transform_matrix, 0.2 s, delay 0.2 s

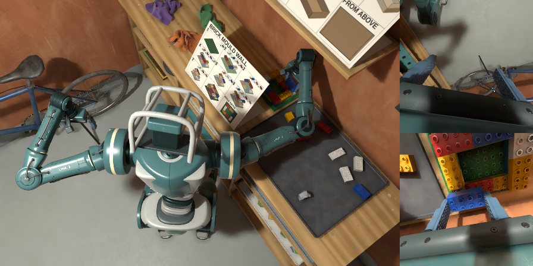R 475 -527 80, 1 0 -100, 83 56 1, 63. L 200 424 117, 0 0 -100, 0 100 0, 110. Base. Camera -377 -117 1320, 42 2 -91, 4 -100 0
right matrix: -0.558 0.830 0.010 0.475 0.830 0.558 0.001 -0.527 -0.005 0.009 -1.000 0.080; gripper: 0.063
left matrix: -1.000 0.001 0.004 0.200 0.001 1.000 0.000 0.424 -0.004 0.000 -1.000 0.117; gripper: 0.110
base: 0.000 0.000 0.000

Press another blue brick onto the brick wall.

right matrix: -0.558 0.830 0.010 0.476 0.830 0.558 0.001 -0.529 -0.005 0.009 -1.000 0.061; gripper: 0.055
